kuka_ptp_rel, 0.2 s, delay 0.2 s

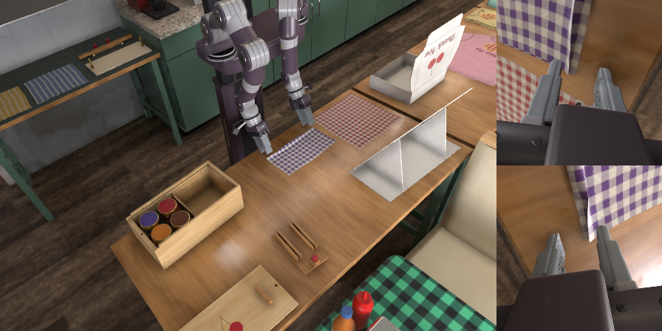R joints 7 56 56 100 -4 -60 -96, 318 -207 32, 47 1 -88, 88 3 47, 36. L joints -47 29 95 60 -136 31 95, 309 41 32, 48 2 -88, -88 -3 -48, 36. Torso joints 855. Base. Camera 1230 -856 1092, -60 36 -71, 60 79 -10

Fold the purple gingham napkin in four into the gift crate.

R: PTP_REL {A1 -1.07, A2 -4.21, A3 -3.71, A4 3.74, A5 0.98, A6 10.17, A7 0.42}
R: GRIP(41.2)
L: PTP_REL {A1 3.82, A2 -3.77, A3 -4.02, A4 5.33, A5 0.39, A6 -7.96, A7 -4.49}
L: GRIP(41.1)
